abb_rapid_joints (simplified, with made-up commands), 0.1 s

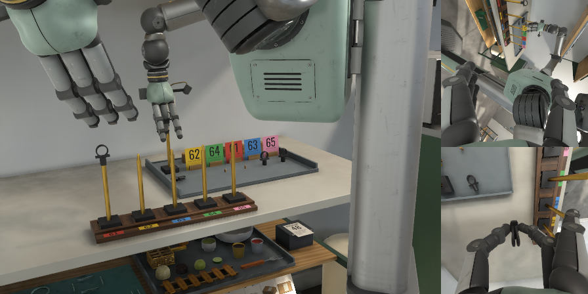R joints 107 57 -118 103 -75 8 2, 497 -351 218, -4 2 -100, -67 74 4, 11, tips 0 -15 145, 23 90 140, 0 13 147, -23 83 143. L joints 55 143 -61 129 -40 85 -131, 206 366 495, 11 -87 -47, 24 -44 87, 126, tips 0 76 145, 23 -74 147, 0 -74 147, -23 -74 147. Torso joints 894. Base. Camera -89 827 527, 32 -91 -27, -95 -32 -3
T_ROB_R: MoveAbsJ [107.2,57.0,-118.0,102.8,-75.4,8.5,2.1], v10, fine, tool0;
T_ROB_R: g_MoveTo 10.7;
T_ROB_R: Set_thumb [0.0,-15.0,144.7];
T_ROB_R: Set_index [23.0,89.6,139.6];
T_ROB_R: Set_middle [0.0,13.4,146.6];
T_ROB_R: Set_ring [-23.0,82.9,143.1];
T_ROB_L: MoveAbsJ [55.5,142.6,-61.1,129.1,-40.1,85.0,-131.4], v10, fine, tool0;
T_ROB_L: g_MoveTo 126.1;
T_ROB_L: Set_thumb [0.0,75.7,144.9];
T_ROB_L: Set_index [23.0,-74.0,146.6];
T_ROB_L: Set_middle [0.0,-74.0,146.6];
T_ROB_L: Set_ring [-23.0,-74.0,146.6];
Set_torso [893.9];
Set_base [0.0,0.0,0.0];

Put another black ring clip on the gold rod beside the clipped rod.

T_ROB_R: MoveAbsJ [111.1,51.9,-120.4,104.8,-73.9,11.6,8.5], v300, fine, tool0;
T_ROB_R: g_MoveTo 0.0;
T_ROB_R: Set_thumb [0.0,-9.7,142.6];
T_ROB_R: Set_index [23.0,90.4,138.8];
T_ROB_R: Set_middle [0.0,4.6,142.8];
T_ROB_R: Set_ring [-23.0,82.5,143.3];
T_ROB_L: MoveAbsJ [55.6,142.7,-60.9,129.0,-40.2,85.3,-131.2], v20, fine, tool0;
T_ROB_L: Set_index [23.0,-74.1,146.5];
T_ROB_L: Set_middle [0.0,-74.1,146.5];
T_ROB_L: Set_ring [-23.0,-74.1,146.5];
Set_torso [891.8];
Set_base [0.0,-0.1,0.0];
